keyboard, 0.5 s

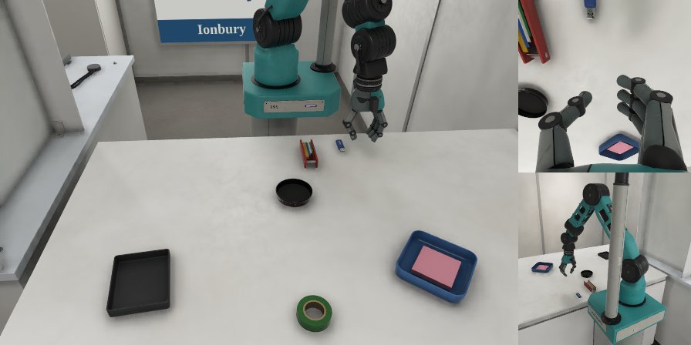R 260 522 836, 5 100 -6, 99 -4 14, 30, tips 0 -23 122, 19 21 123, 0 22 123, -19 22 123. Camera 635, 0 61 79, 100 0 0

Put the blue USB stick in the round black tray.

> a17 f32 w84 i3 e4 j2 x1
